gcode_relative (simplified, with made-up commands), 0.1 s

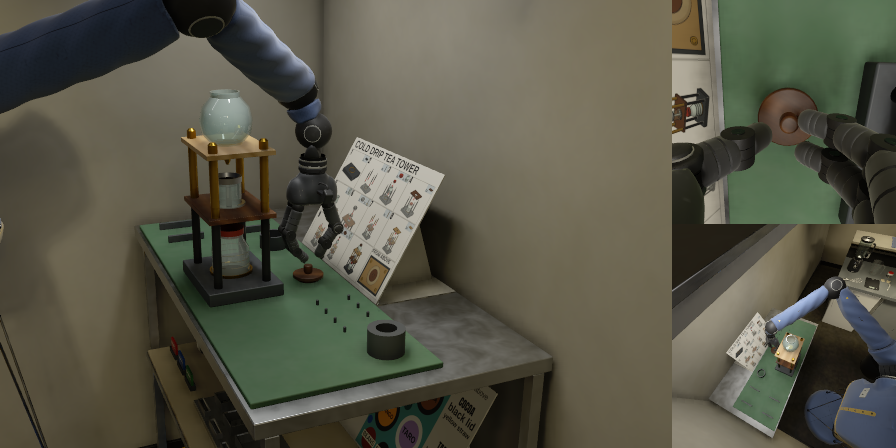R 821 -74 78, -3 0 -100, -99 -15 3, 20, tips 0 -22 176, 15 21 177, -15 21 177. Base. Camera 482 -1605 643, 24 92 -31, 97 -25 1

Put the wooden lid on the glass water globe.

G91 G1 X0.5 Y0.2 Z-3.6 A0.0 B0.0 C0.0 S20.0
M100 (thumb) 0.0 -5.1 1.8
M100 (index) 0.0 3.7 1.9
M100 (middle) 0.0 3.4 1.9
